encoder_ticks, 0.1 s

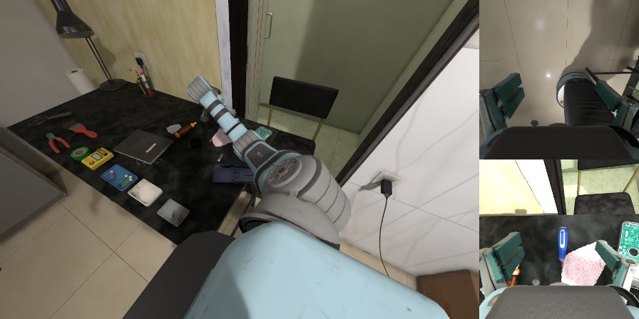R joints 42 39 77 -6 -97 64, 465 -605 116, 18 -68 -71, -98 -10 -16, 120. L joints 70 0 46 0 -115 0, 552 213 92, 0 0 -100, 0 -100 0, 120. Torso joints 253. Camera 59 -68 531, 33 -57 -75, -87 -50 0
2530,2495,2926,1974,940,2773,120,2841,2049,2567,2048,736,2048,120,253

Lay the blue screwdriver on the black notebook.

2522,2489,2894,1967,973,2790,80,2841,2048,2565,2048,737,2048,120,253
